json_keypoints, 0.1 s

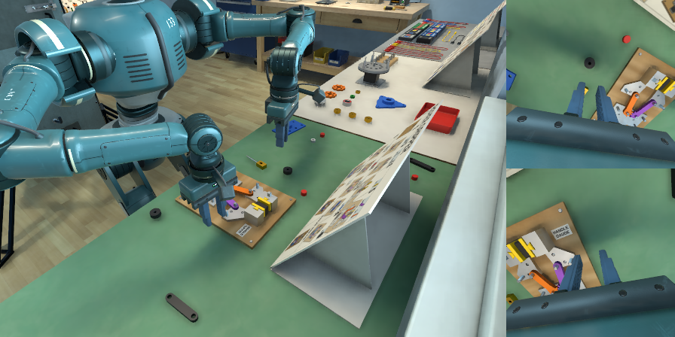R 446 -158 883, 0 0 -100, -13 -99 0, 30. L 438 120 937, 0 0 -100, 23 -97 0, 20. Base. Camera 796 -445 1352, -50 61 -61, 79 62 -2
{"right": {"points": [446.4, -159.0, 1003.3, 449.2, -133.8, 883.4, 442.8, -183.2, 883.2]}, "left": {"points": [437.9, 120.4, 1056.6, 442.3, 100.9, 936.6, 433.0, 139.5, 936.6]}, "base": [0.0, 0.0, 0.000]}

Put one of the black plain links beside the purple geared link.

{"right": {"points": [469.5, -212.8, 1003.3, 470.8, -187.6, 883.4, 467.3, -237.2, 883.2]}}
